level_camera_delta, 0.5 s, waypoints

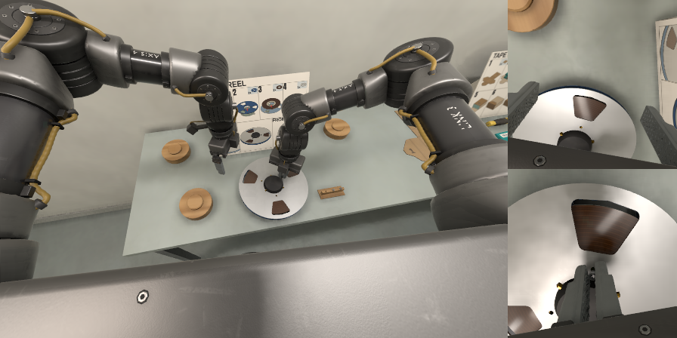R 113 600 352, 0 100 0, 90 0 -43, 8. L -90 498 361, 0 100 0, 26 0 97, 110. Base. Head -6 58. Camera 659, 0 85 53, 100 0 0

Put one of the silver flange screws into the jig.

R500506500500500500492 L500500500 B500500500
